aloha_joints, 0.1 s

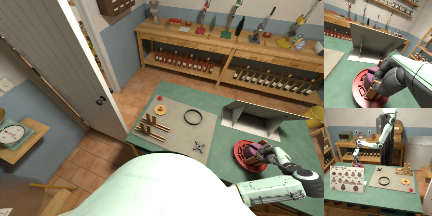R joints 80 23 91 33 -89 -25, 319 -539 169, 20 20 -96, 73 -68 2, 3, tips 19 44 148, 31 66 150, 7 68 149, -13 52 68. Torso joints 794. Base. Camera 104 2 895, 59 2 -80, 3 -100 0
[1.398, 0.401, 1.585, 0.584, -1.551, -0.434, 0.03, 0.019, 0.044, 0.148, 0.031, 0.066, 0.150, 0.007, 0.068, 0.149, -0.013, 0.052, 0.068, 0.794, 0.000, 0.000, 0.000]

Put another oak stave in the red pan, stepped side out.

[1.398, 0.397, 1.577, 0.584, -1.540, -0.441, 0.00, 0.023, 0.069, 0.139, 0.028, 0.053, 0.145, 0.007, 0.057, 0.145, -0.013, 0.052, 0.068, 0.794, 0.000, 0.000, 0.000]
